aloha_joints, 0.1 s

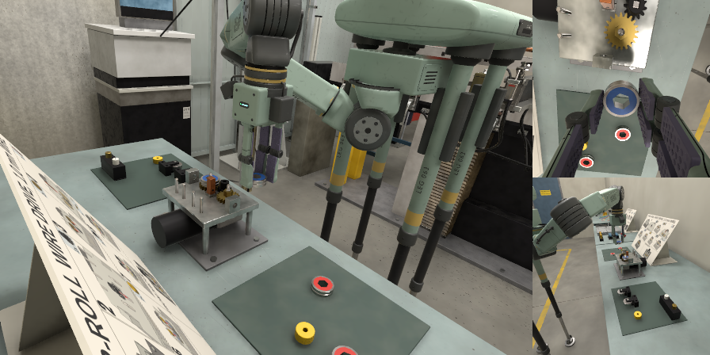R joints 51 113 -70 109 -61 99 143, 638 72 160, 0 0 -100, -98 -19 0, 36. Torso joints 619. Base. Camera 958 459 390, -60 -68 -43, -77 63 9
[0.891, 1.976, -1.229, 1.901, -1.071, 1.731, 2.503, 0.30, 0.619, 0.000, 0.000, 0.000]

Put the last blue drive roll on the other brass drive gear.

[0.960, 1.972, -1.233, 1.893, -1.076, 1.739, 2.567, 0.19, 0.619, 0.000, 0.000, 0.000]
